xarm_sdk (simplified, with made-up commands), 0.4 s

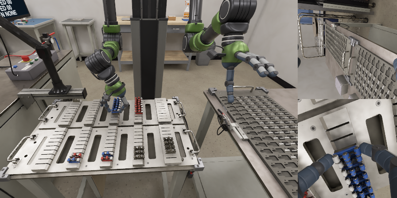R 462 -192 57, 0 -13 -99, -25 -96 13, 59, tips 0 -27 145, 12 25 150, -12 74 147. L 671 221 303, 88 0 -47, -47 0 -88, 126, tips 0 75 145, 12 -74 147, -12 -74 147. Base. Camera 987 -71 512, -79 6 -61, 6 100 2
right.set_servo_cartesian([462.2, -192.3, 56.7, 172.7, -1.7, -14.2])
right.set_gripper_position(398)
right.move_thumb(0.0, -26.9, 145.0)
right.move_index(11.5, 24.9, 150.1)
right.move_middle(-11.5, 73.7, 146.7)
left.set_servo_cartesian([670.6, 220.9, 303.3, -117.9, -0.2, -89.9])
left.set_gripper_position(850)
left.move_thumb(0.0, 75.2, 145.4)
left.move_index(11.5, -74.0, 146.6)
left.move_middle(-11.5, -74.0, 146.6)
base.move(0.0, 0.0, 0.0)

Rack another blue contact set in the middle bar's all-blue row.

right.set_servo_cartesian([462.0, -192.2, 46.1, 170.2, -2.2, -14.1])
right.set_gripper_position(299)
right.move_thumb(0.0, -24.5, 144.4)
right.move_index(11.5, 20.7, 149.3)
right.move_middle(-11.5, 73.6, 146.8)
left.set_servo_cartesian([670.4, 220.9, 303.3, -117.9, -0.2, -89.9])
left.move_index(11.5, -74.1, 146.5)
left.move_middle(-11.5, -74.1, 146.5)
base.move(0.1, 0.0, 0.0)
